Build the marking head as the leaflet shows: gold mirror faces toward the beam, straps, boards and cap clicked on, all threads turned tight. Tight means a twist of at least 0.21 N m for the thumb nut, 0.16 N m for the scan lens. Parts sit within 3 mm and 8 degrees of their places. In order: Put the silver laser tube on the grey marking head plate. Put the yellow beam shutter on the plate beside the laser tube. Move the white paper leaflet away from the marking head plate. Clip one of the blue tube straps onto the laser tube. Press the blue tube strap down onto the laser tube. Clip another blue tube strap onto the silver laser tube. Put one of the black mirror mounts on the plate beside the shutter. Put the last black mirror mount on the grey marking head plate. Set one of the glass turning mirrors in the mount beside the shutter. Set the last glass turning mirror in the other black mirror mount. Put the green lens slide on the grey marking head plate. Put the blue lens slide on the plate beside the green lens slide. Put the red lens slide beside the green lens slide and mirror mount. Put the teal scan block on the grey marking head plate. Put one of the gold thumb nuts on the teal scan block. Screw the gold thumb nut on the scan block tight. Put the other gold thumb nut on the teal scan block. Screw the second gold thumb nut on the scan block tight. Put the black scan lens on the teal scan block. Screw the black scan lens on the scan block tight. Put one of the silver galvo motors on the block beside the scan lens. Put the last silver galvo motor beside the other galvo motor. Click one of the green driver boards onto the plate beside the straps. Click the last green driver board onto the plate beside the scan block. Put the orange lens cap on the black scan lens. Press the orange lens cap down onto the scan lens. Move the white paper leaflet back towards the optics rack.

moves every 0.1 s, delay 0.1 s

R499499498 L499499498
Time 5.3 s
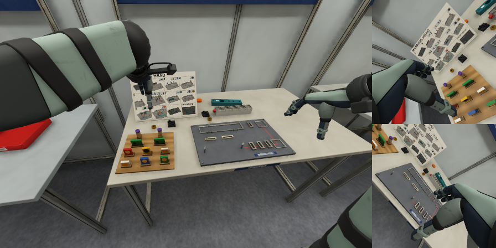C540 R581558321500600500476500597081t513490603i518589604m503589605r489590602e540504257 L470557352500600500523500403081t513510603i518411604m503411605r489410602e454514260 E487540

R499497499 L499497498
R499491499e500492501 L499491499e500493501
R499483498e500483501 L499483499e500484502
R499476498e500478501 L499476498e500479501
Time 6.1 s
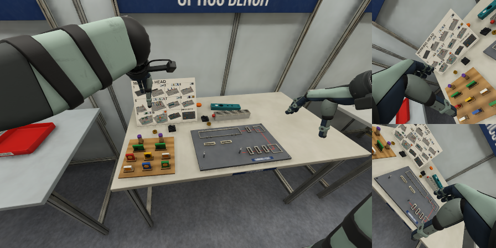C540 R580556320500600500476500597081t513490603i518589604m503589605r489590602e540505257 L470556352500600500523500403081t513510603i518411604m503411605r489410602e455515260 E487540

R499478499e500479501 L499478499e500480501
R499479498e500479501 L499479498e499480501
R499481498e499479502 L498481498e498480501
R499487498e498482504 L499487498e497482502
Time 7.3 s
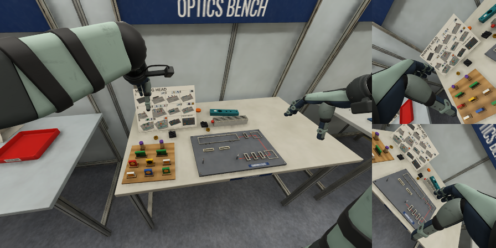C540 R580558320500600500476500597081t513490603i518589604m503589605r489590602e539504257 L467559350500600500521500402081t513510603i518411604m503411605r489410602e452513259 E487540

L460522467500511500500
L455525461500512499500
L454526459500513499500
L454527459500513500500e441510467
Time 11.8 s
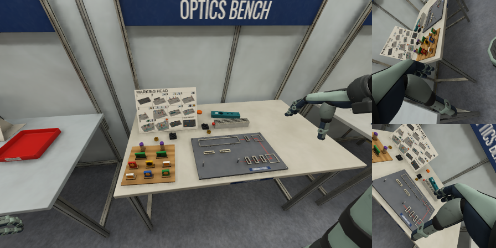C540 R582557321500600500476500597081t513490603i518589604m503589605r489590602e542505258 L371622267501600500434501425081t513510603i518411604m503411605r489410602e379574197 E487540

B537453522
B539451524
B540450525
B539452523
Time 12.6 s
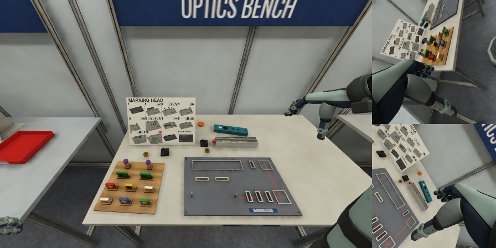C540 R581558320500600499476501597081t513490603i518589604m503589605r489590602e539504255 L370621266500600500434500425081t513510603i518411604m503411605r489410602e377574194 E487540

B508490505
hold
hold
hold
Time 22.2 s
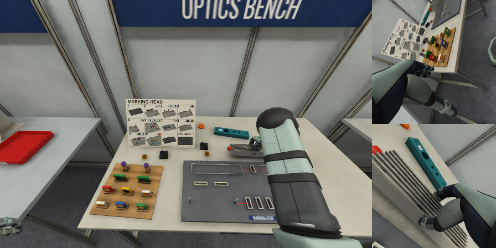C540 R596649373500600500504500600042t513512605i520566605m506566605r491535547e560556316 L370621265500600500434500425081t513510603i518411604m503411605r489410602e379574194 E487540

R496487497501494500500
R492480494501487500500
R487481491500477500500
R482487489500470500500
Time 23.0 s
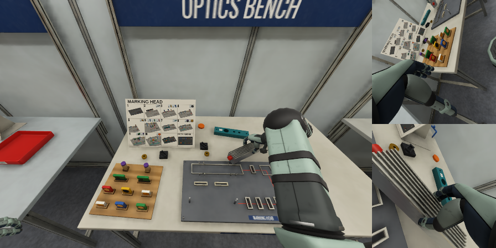C540 R586643369500600500449500586042t513512605i520566605m506566606r491536547e565556315 L370621265500600500434500425081t513510603i518411604m503410605r489410602e379574194 E487540

R477496487500460500500e527503494
R476494488501461500500e524504495
R476495488501461500500e520508496
R476497488500461500500e517511496
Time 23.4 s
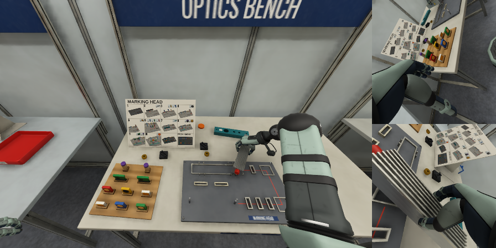C540 R577644364501600500410501544042t513512605i520566605m506566606r491536547e575559313 L370621265500600500434500425081t513510603i518411604m503410605r489410602e379574194 E487540

R477496488500461499500e512510498
R477494488501461500500e506511500
R476494487501461500500e500514504
R476495487500461500500e494513504
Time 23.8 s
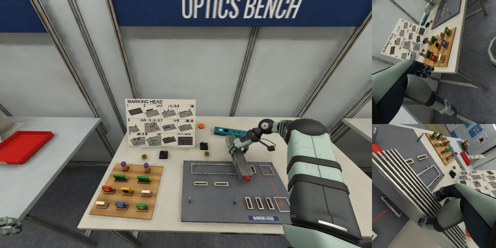C540 R567643359501600501401501487042t513512605i520566605m506566606r491536547e579563312 L370621265500600500434500425081t513510603i518411604m503410605r489410602e379574194 E487540

R476495488500461500500e489512505
R477495488500461500500e484512506
R478495487501461499500e478505508
R478496487501462500500e474500507
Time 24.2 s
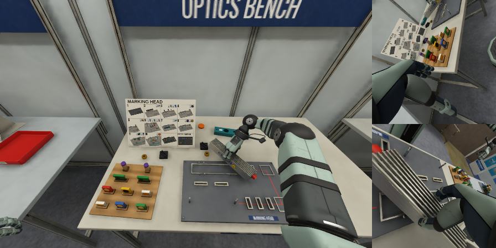C540 R558643355500600502424501435042t513512605i520566605m506566606r491536547e575568315 L370621265500600500434500425081t513510603i518411604m503410605r489410602e379574194 E487540

R479497487500465500500e472495506
R480498487500467500500e469497505
R482499489500469500500e468497504
R485504490500472500500e468499503
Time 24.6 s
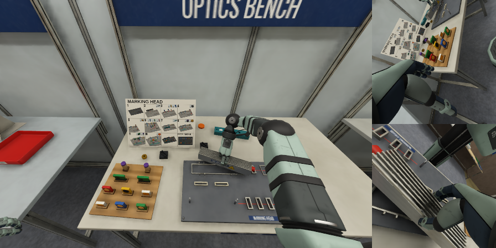C540 R549643351499600503467502405042t513512605i520566605m506566605r491536547e563567317 L370621265500600500434500425081t513510603i518411604m503410605r489410602e379574194 E487540

R490508493500481500500e475502502
R495511495500490500500e485505501
R500506497500496500500
hold
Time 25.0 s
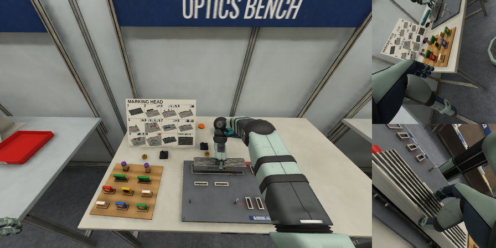C540 R544648349498600502497502400042t512512605i520566605m506566606r491536547e553568318 L370621265500600500434500425081t513510603i518411604m503411605r489410602e380574194 E487540

hold
hold
hold
hold
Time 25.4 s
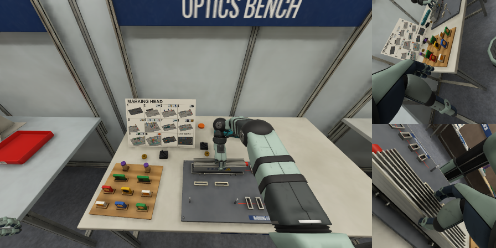C540 R544649349498600502498502400042t512512605i520566605m506566606r491536547e553568319 L370621265500600500434500425081t513510603i518411604m503411605r489410602e379574194 E487540

R500496497
hold
R500495497501500500500
hold
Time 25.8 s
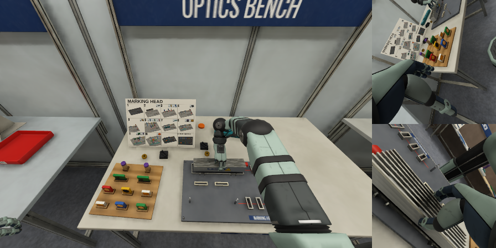C540 R544649348498600502498502400042t512512605i520566605m506566606r491536547e552568318 L370621265500600500434500425081t513510603i518411604m503410605r489410602e379574194 E487540

hold
hold
R500497497499500501500
R499498497498501503500
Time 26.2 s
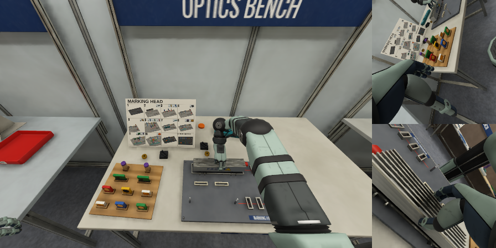C540 R544648348498600503498503400042t512512605i520566605m506566606r491536547e552567318 L370621265500600500434500425081t513510603i518411604m503411605r489410602e379574194 E487540

R499497497t504536489
R500497498
R500500498
R501504498
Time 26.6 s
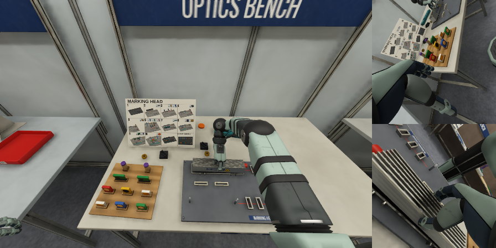C540 R543649348496600501497500400042t513511605i520566605m506566606r491536547e554568318 L370621265500600500434500425081t513510603i518411604m503410605r489410602e379574194 E487540

R501505498
R501505498
R500502498
hold
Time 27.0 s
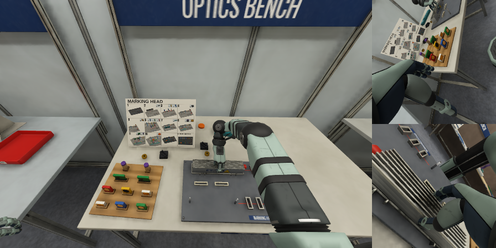C540 R543652348496600501497501400042t513512605i520566605m506566605r491536547e554571319 L370621265500600500434500425081t513510603i518411604m503411605r489410602e379574194 E487540

hold
R501501498t503528493i499486497m499486495
Rt501510499i500495500m499495499
R501500498500500500500t500499500i500501500m500501500
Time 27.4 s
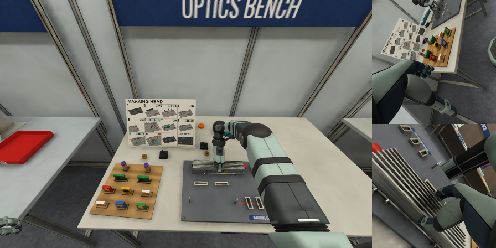C540 R543653348496600501497501400042t513511605i520566605m506566605r491536547e553572319 L370621266500600500434500425081t513510603i518411604m503411605r489410602e379574195 E487540

R501500499
Ri500501500m500501500
Rt500500499i500501500m500501500
Rt500498500i500503500m500503500
R501498498t500493500i499507500m500506500r500499502
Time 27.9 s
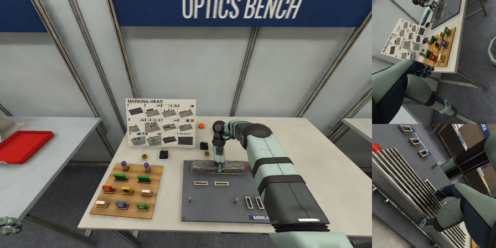C540 R543653349496600501497501400047t513509605i520568606m506568605r491536547e554572319 L370621266500600500434500425081t513510603i518411604m503410605r489410602e379574195 E487540

R501492498t500492500i500509500m500508500r500499504
R500484497500501500500t500493500i500509500m499509500r500500505
R493476495500504500500r500499505
R483472493500508500500i500502500m499503500r500499504
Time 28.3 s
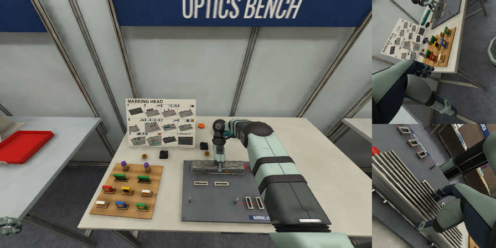C540 R543649348496600501497501400063t513501604i520578606m506577606r491535550e554569319 L370621266500600500434500425081t513510603i518411604m503410605r489410602e379574195 E487540

R469478490500514500500i500499500m500500499r500499503
R459488488500518500500m500499500
R455495486500520499500r500500501
R454497485499520500500r500500501
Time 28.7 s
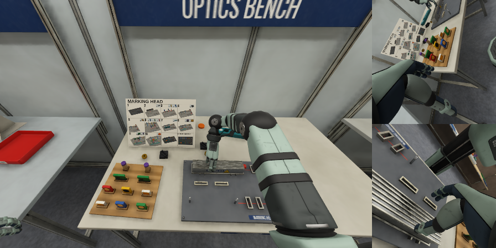C540 R530641345497600502478501402067t513499604i520579606m505579605r491534555e549559317 L370621266500600500434500425081t513510603i518411604m503411605r489410602e379574195 E487540

R449498484499522500500
R444498483500525500500
R440497483500526500500
R438496483500526500500
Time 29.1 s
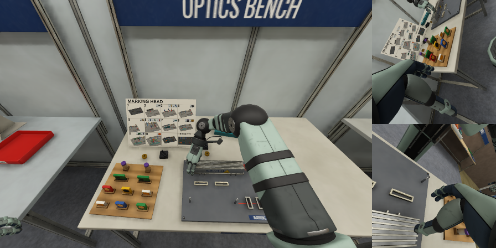C540 R508640339498600502448501415067t513499604i520579606m505579605r491534555e539551314 L370621266500600500434500425081t513510603i518411604m503410605r489410602e379574195 E487540

R438498483500526500500
R438499483500526500500
R439500484500526501500
R441500485500525501500
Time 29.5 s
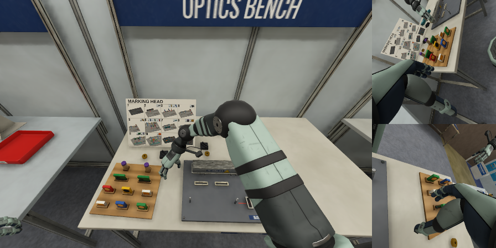C540 R481640332500600502419501441067t513499604i520579606m505579605r491534555e527546308 L370621266500600500434500425081t513510603i518411604m503411605r489410602e380574195 E487540

R447501486500523501500e484498492
R452501487500521501500e491500496
R460501488500518501500e491503497
R465502489500515500500e490507498
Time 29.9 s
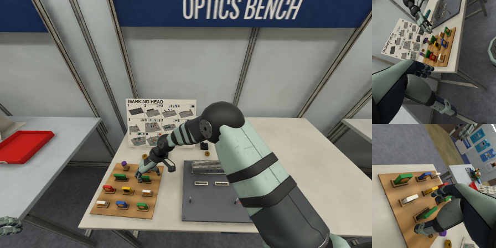C540 R458641326500600501404500472067t513499604i520579606m505579606r491534555e520544304 L371621266500600500434500425081t513510603i518411604m503411605r489410602e380574195 E487540

R467501489500514500500e491508499
R467500489500514501500e491510500
R467500489500514501500e489512499
R469501490500513500500e488515499
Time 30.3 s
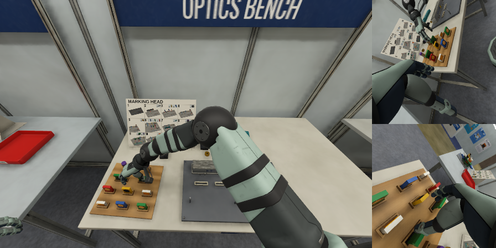C540 R443642321500600500400500493067t513499604i520579606m505579606r491534555e516547303 L371621266500600500434500425081t513510603i518411604m503411605r489410602e380574195 E487540

R479507493500509500500e490518502
R490511497e495518504
R498508499e498512503
R501503499
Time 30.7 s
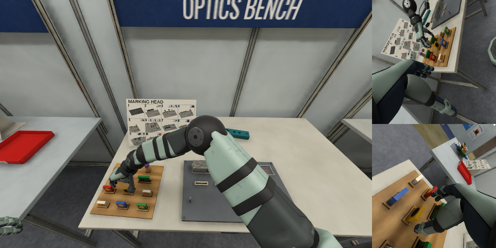C540 R433644319500600500400500506067t513499604i520579606m505579606r491534555e513554304 L371621266501600500434500425081t513510603i518411604m503411605r489410602e380574195 E487540

R501499499500501500500
R501499499
hold
hold
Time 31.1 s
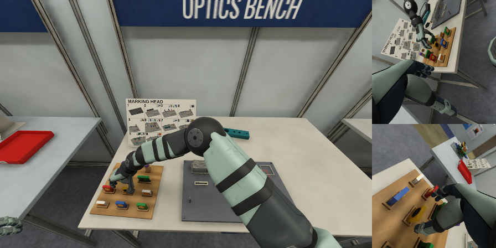C540 R433645319500600500400500507067t513499604i520579606m505579606r491534555e513554304 L371621266500600500434500425081t513510603i518411604m503411605r489410602e380574195 E487540

hold
R502499500
R503500500
R502500500
hold
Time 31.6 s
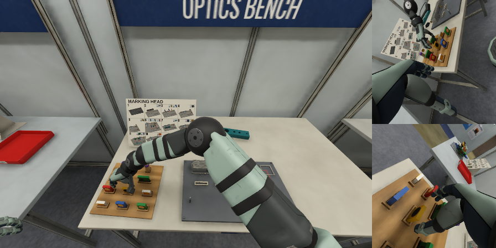C540 R433645319500600500400500507067t513499604i520579606m505579606r491534555e513554304 L371621266500600500434500425081t513510603i518411604m503411605r489410602e380574195 E487540

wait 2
Ri500501500m500499500
Rt500498500i498503500m499489498
Rt499494500i495507500m499470485
Rt499492499i494508498m500464469
